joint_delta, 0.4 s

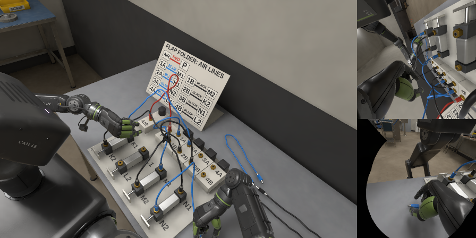R joints 59 57 -76 100 109 -109 -80, 281 -303 38, -35 -36 -87, -72 70 0, 13, tips 15 27 124, 15 67 125, 7 43 75, -10 40 66, -21 39 60. L joints 35 72 -47 135 -77 23 69, 395 103 189, 81 -47 -34, 50 86 1, 11, tips 15 -28 124, 15 -66 125, 6 -43 74, -10 -40 66, -21 -39 60. Torso joints 418. Base. Camera 15 -342 826, 58 40 -71, 61 -79 6

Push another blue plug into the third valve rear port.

R516472447493473508458501t500499500i500500500m500500500r500500500l500500500 L497499499498501499496501t500500500i500500500m500500500r500500500l500500500 T502
